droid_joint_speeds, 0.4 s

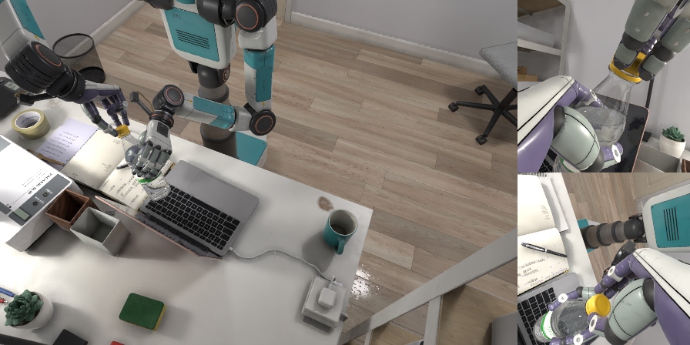R joints 121 18 -113 82 -34 84 25, 484 24 288, 14 48 -87, -92 -27 -30, 27, tips 14 26 121, 23 66 123, 5 70 124, -8 30 72, -17 31 63. L joints 14 11 -40 127 -53 -74 99, 521 68 192, 85 -22 -48, -46 -76 -46, 41, tips 15 -21 122, 21 -79 123, 4 -76 123, -13 -82 120, -27 -81 107. Torso joints 353. Camera 842 544 898, -52 -21 -83, -40 92 2

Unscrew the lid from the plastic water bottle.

[0.00, 0.00, 0.00, 0.00, 0.00, 0.00, 0.00, 0.61, 0.002, -0.014, 0.000, 0.000, 0.018, 0.000, 0.002, 0.009, -0.003, -0.002, 0.004, 0.008, -0.003, 0.002, 0.011, 0.00, 0.00, 0.00, 0.00, 0.00, 0.00, 0.00, 0.72, 0.000, 0.000, 0.000, 0.000, 0.000, 0.000, 0.000, 0.000, 0.000, 0.000, 0.000, 0.000, 0.000, 0.005, 0.001, 0.000]
